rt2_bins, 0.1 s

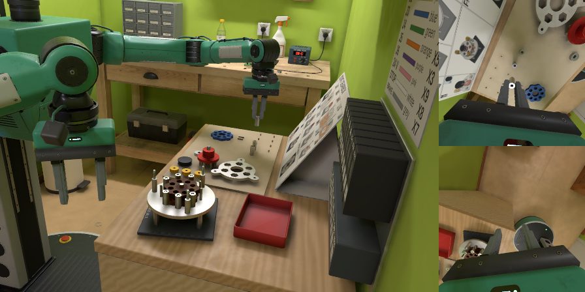R 460 -431 183, 0 0 -100, -88 -48 0, 46. L 673 253 124, 0 0 -100, -97 -26 0, 13. Camera 766 -878 503, -17 90 -41, 98 21 6

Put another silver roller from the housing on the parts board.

0 128 128 128 128 128 128 148 128 131 118 128 128 128 232
